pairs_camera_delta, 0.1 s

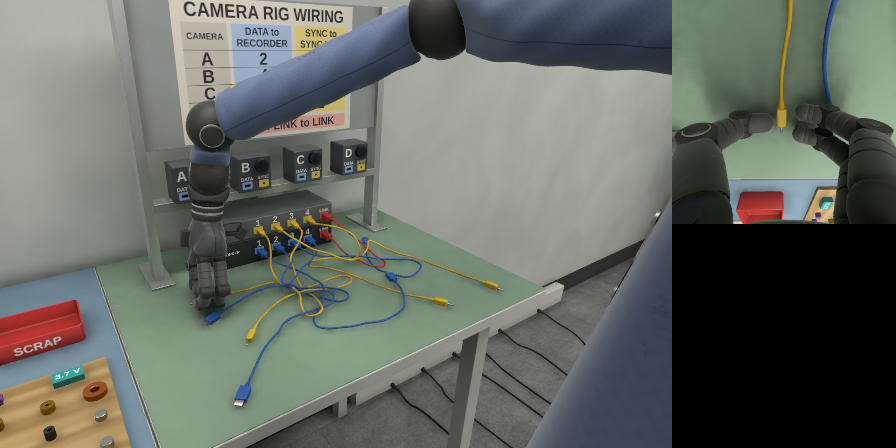R -272 156 899, -13 96 27, 54 29 -79, 23, tips 0 -24 158, 15 22 160, -15 22 160. Base. Camera 1296, 2 -93 -38

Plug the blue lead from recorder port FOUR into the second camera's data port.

position x=+4 y=-13 z=-14 grip=+4 thumb thumb_x=+0 thumb_y=-2 thumb_z=+0 index index_x=+0 index_y=+2 index_z=+0 middle middle_x=+0 middle_y=+2 middle_z=+0 | base forward=+0 left=+0 turn_left=+0.0
